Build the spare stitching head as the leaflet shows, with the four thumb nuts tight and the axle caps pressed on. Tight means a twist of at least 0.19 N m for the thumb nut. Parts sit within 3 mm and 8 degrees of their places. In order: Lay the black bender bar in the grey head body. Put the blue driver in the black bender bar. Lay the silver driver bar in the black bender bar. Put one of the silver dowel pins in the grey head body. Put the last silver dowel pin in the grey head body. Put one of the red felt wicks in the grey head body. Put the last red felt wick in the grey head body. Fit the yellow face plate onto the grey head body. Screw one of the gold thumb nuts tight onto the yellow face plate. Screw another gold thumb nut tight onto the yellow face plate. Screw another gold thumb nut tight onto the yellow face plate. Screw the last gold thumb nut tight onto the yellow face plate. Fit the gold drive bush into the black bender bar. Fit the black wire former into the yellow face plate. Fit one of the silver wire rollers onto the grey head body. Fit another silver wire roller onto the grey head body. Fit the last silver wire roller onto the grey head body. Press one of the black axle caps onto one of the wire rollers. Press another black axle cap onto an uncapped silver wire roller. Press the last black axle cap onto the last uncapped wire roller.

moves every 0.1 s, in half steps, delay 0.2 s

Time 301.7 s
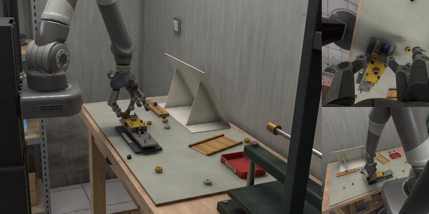C519 R468653678501600502576498564020t500477676i530605672m500520678r470601673e429497650

Ri500497502
Ri500496502
hold
hold
hold
Ri500498500
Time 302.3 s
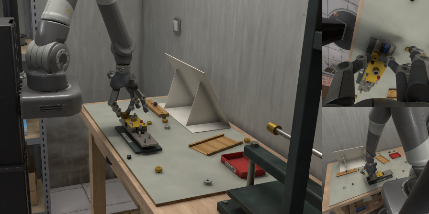C519 R468653678501600502576498564020t500477676i530595676m500520678r470595676e429497650

hold
Ri500497501
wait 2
R500500500500504500500
R500500500500512500500
R500500500500518500500
R500500500500520500500
R500500500500520500500
R500500500500520500500
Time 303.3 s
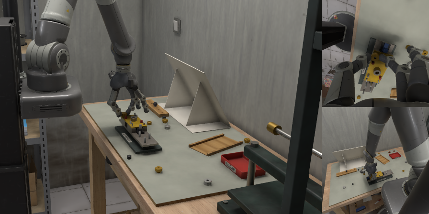C519 R468653678501600502583498556020t500477676i530594676m500520678r470595676e428497651

R500500500500522500500
R500500500500522500500
R500500500500520500500
R500500500500520500500
R500498500500520500500
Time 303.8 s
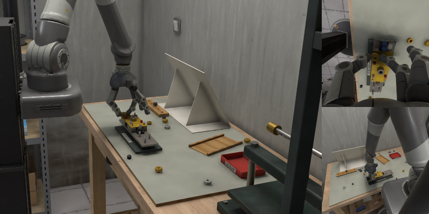C519 R467653678501600502592498538020t500477676i530594676m500520678r470595676e427498652

R500498500500520500500
R500500500500520500500
R500500500500520500500
R500500500500522500500
R500500500500522500500
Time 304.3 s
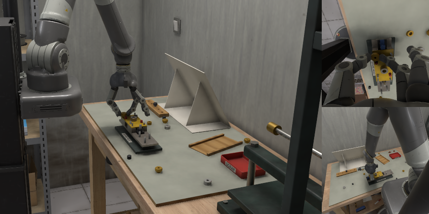C519 R467653677501600501598498521020t500477676i530594676m500520678r470595676e425498653

R499498502500520500500
R499500502500520500500
R500500500500520500500
R500498500500520500500
R500500500500520500500
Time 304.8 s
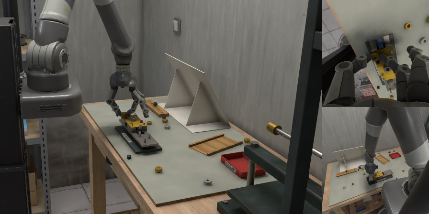C519 R467653677501600501600499498019t500477676i530594676m500520678r470595676e424498655

R500500500500522500500
R500500500500522500500
R500500500500520500500
R500500500500516500500
hold
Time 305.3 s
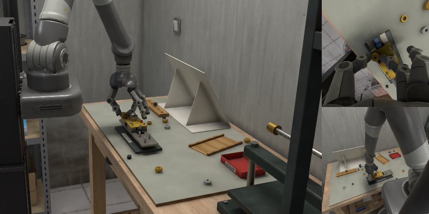C519 R466653677502600501598499478019t500477676i530594676m500520678r470595676e422499656

hold
Rt500505499m500493498
Rt500502499m500497499
Rt500499500m500501500
Rt500498500m500502500
Rt500497500m500503500
Rt500496500m500504500
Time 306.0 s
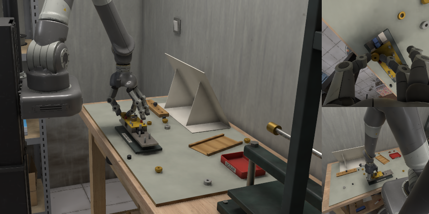C519 R466653677502600501596499473023t500475676i530594676m500522678r470595676e422499656

Ri500504498r500504498
Ri500516492r500515492
Ri500520489r500517491
Ri500519488m500501500r500516490
Ri500514490r500514490
Ri500510492r500512491
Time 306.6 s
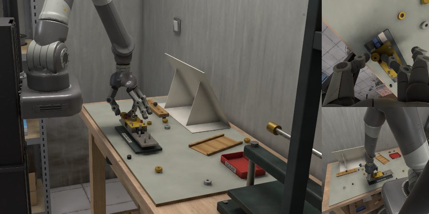C519 R466653677502600501596499473030t500472676i530611668m500526678r470610668e422499656

Ri500506495
Ri500503497r500504496
Ri500502498r500502498
hold
Ri500504496
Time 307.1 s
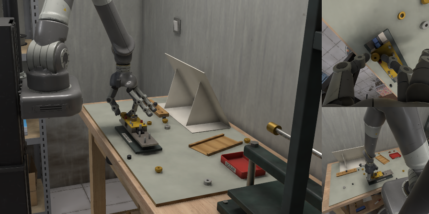C519 R466653677502600501596499473031t500472676i530623659m500526678r470623658e422499656

Ri500504496
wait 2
R500500500500492500500i500504496
R500500500500474500500
R501500498500460500500
R501500498500454500500
R498500499500454500500
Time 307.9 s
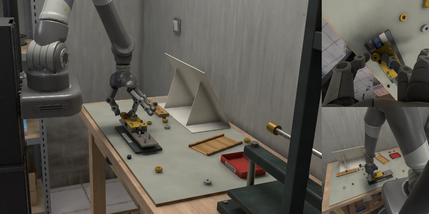C519 R466653677502600501599498487031t500472676i530622659m500526678r470625657e423498655

R498500499500456500500
R500498500500456500500
R500498500500454500500
R500500500500454500500
R501500498499456502500
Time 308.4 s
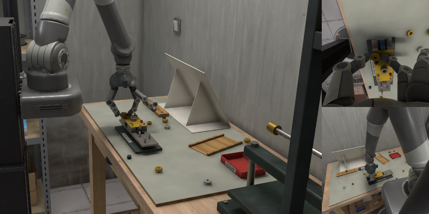C519 R467653678501600501595498531031t500472676i530622659m500526678r470625657e427497652

R501500498499456502500
R500500500502456501500
R500500500502466501500
R500500500500484500500
R500500500500496500500
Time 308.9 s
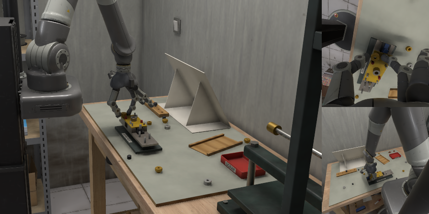C519 R468653678500600502573499568031t500472676i530622659m500526678r470625657e430497649

hold
hold
hold
hold
hold
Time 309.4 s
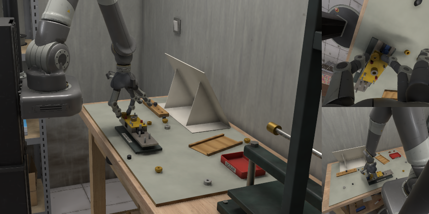C519 R468653678500600502570499571031t500472676i530622659m500526678r470625657e431497649

Rt500506500i500503497m500495500
hold
Rt500506500m500495500
Rt500501500i500503497m500495500
Rm500495500
Rt500504499m500497499r500499501
